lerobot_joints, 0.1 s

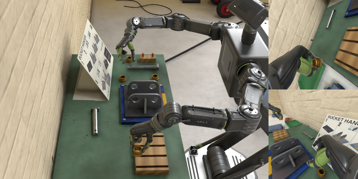R joints 80 40 -69 69 120 -58 -6, 594 -112 1019, -24 58 -78, 82 55 16, 36, tips 15 11 124, 15 82 125, 7 44 75, -10 41 66, -21 39 60. L joints 110 70 -100 69 99 -59 -36, 566 529 1032, 15 26 -95, -88 47 -1, 16, tips 17 -26 124, 16 -68 125, 7 -45 63, -10 -43 56, -22 -41 51. Torso joints 374. Base. Camera 646 1501 2072, -4 -79 -61, -100 3 3
{"right_j1.pos": 80.3, "right_j2.pos": 39.6, "right_j3.pos": -69.3, "right_j4.pos": 69.1, "right_j5.pos": 120.1, "right_j6.pos": -58.5, "right_j7.pos": -5.7, "right_grip.pos": 38, "right_thumb_x.pos": 14.9, "right_thumb_y.pos": 11.3, "right_thumb_z.pos": 124.2, "right_index_x.pos": 15.1, "right_index_y.pos": 81.7, "right_index_z.pos": 125.1, "right_middle_x.pos": 6.6, "right_middle_y.pos": 43.7, "right_middle_z.pos": 74.7, "right_ring_x.pos": -9.8, "right_ring_y.pos": 40.5, "right_ring_z.pos": 66.1, "right_little_x.pos": -21.2, "right_little_y.pos": 39.4, "right_little_z.pos": 60.0, "left_j1.pos": 109.6, "left_j2.pos": 70.3, "left_j3.pos": -100.2, "left_j4.pos": 69.2, "left_j5.pos": 99.1, "left_j6.pos": -59.3, "left_j7.pos": -36.1, "left_grip.pos": 17, "left_thumb_x.pos": 16.7, "left_thumb_y.pos": -25.6, "left_thumb_z.pos": 123.8, "left_index_x.pos": 15.7, "left_index_y.pos": -67.9, "left_index_z.pos": 125.3, "left_middle_x.pos": 6.7, "left_middle_y.pos": -45.0, "left_middle_z.pos": 62.7, "left_ring_x.pos": -10.0, "left_ring_y.pos": -42.7, "left_ring_z.pos": 55.8, "left_little_x.pos": -21.6, "left_little_y.pos": -41.5, "left_little_z.pos": 50.9, "t1.pos": 374.2, "forward.pos": 0.0, "left.pos": 0.0, "turn_left.pos": 0.0}

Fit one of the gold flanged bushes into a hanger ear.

{"right_j1.pos": 79.3, "right_j2.pos": 42.3, "right_j3.pos": -70.8, "right_j4.pos": 76.6, "right_j5.pos": 117.5, "right_j6.pos": -50.9, "right_j7.pos": 5.1, "right_grip.pos": 38, "right_thumb_x.pos": 15.0, "right_thumb_y.pos": 11.3, "right_thumb_z.pos": 124.3, "right_index_x.pos": 15.1, "right_index_y.pos": 81.9, "right_index_z.pos": 125.1, "right_middle_x.pos": 6.6, "right_middle_y.pos": 43.7, "right_middle_z.pos": 74.8, "right_ring_x.pos": -9.8, "right_ring_y.pos": 40.7, "right_ring_z.pos": 65.8, "right_little_x.pos": -21.0, "right_little_y.pos": 39.4, "right_little_z.pos": 60.0, "left_j1.pos": 109.1, "left_j2.pos": 69.7, "left_j3.pos": -99.1, "left_j4.pos": 73.9, "left_j5.pos": 99.3, "left_j6.pos": -60.1, "left_j7.pos": -26.4, "left_grip.pos": 1, "left_thumb_x.pos": 16.7, "left_thumb_y.pos": -44.6, "left_thumb_z.pos": 118.8, "left_index_x.pos": 18.0, "left_index_y.pos": -49.4, "left_index_z.pos": 119.5, "left_middle_x.pos": 6.7, "left_middle_y.pos": -44.5, "left_middle_z.pos": 63.1, "left_ring_x.pos": -10.2, "left_ring_y.pos": -42.4, "left_ring_z.pos": 55.9, "left_little_x.pos": -21.3, "left_little_y.pos": -41.5, "left_little_z.pos": 51.0, "t1.pos": 374.3, "forward.pos": 0.0, "left.pos": -0.1, "turn_left.pos": 0.0}
